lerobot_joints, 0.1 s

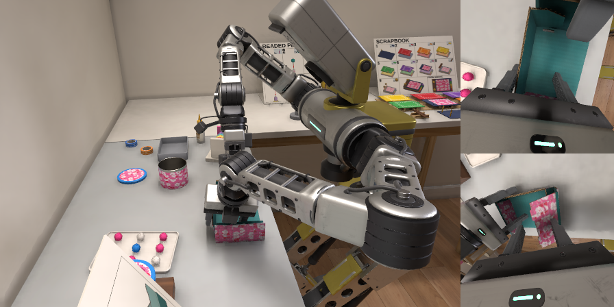R joints 130 16 -111 112 125 -46 88, 342 70 889, 5 41 -91, -11 -90 -42, 53. L joints 111 62 -109 123 108 -59 -43, 382 147 823, 9 -45 -89, -98 12 -16, 67. Torso joints 229. Base. Camera 462 788 1321, -13 -89 -44, -99 16 -3
{"right_j1.pos": 129.8, "right_j2.pos": 16.1, "right_j3.pos": -111.4, "right_j4.pos": 111.5, "right_j5.pos": 125.2, "right_j6.pos": -46.0, "right_j7.pos": 88.1, "right_grip.pos": 48, "left_j1.pos": 111.0, "left_j2.pos": 61.9, "left_j3.pos": -109.0, "left_j4.pos": 123.0, "left_j5.pos": 108.1, "left_j6.pos": -59.2, "left_j7.pos": -42.9, "left_grip.pos": 60, "t1.pos": 229.3, "forward.pos": 0.0, "left.pos": 0.0, "turn_left.pos": 0.0}

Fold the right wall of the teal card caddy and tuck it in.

{"right_j1.pos": 130.9, "right_j2.pos": 26.8, "right_j3.pos": -112.4, "right_j4.pos": 119.0, "right_j5.pos": 124.4, "right_j6.pos": -46.3, "right_j7.pos": 85.3, "right_grip.pos": 41, "left_j1.pos": 110.0, "left_j2.pos": 62.0, "left_j3.pos": -110.1, "left_j4.pos": 123.9, "left_j5.pos": 105.2, "left_j6.pos": -57.4, "left_j7.pos": -42.2, "left_grip.pos": 61, "t1.pos": 228.2, "forward.pos": 0.0, "left.pos": 0.0, "turn_left.pos": 0.0}
